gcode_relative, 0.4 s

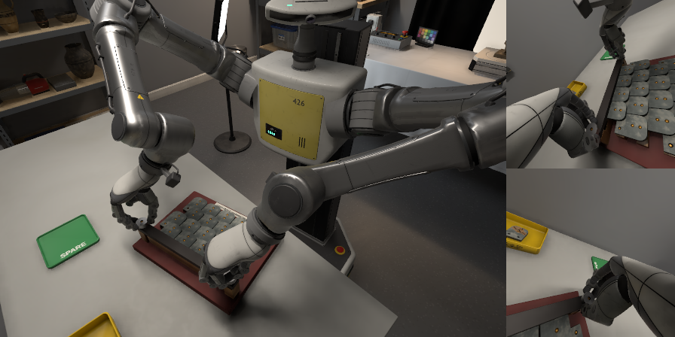R 606 -76 82, 1 0 -100, 78 -62 0, 18, tips 16 34 134, 26 67 136, 7 68 135, -11 47 60. L 581 178 82, 0 0 -100, -79 62 0, 18, tips 16 -35 133, 26 -68 135, 7 -70 135, -12 -46 60. Base. Camera 771 408 589, -58 -50 -64, -63 78 -4

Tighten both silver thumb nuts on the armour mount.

T1 G91 G1 X-0.2 Y1.2 Z0.0 A-0.2 B-0.1 C-24.1 S2.9
T1 M100 (thumb) -0.9 -0.4 0.0
T2 G91 G1 X1.5 Y0.1 Z-0.9 A-0.1 B-0.1 C-23.9 S2.9
T2 M100 (thumb) -0.8 0.2 -0.4
